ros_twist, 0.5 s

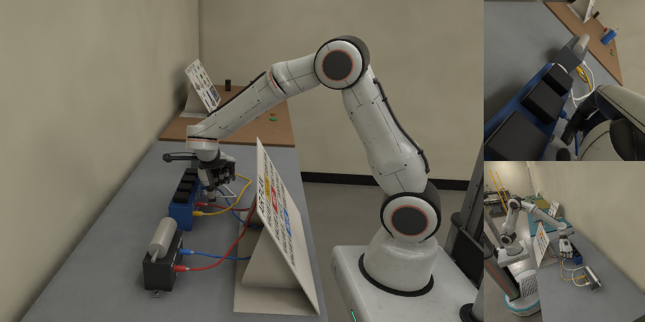R 504 -376 895, -14 1 -99, -10 -99 0, 0, tips 25 52 154, 26 79 157, 9 64 89, -14 61 79, -32 59 72. Base. Camera 479 699 1509, -5 -91 -41, -100 4 3

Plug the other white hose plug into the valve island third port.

twist: {linear: {x: 0.009, y: 0.002, z: -0.001}, angular: {x: 0.00, y: 0.00, z: 0.00}}
gripper: {position: 0.000}
thumb: {thumb_x: 0.000, thumb_y: -0.001, thumb_z: 0.002}
index: {index_x: -0.001, index_y: 0.002, index_z: 0.001}
middle: {middle_x: 0.000, middle_y: 0.000, middle_z: 0.000}
ring: {ring_x: 0.000, ring_y: 0.000, ring_z: 0.000}
little: {little_x: 0.000, little_y: 0.000, little_z: 0.000}
cmd_vel: {linear: {x: 0.000, y: 0.000}, angular: {z: 0.000}}
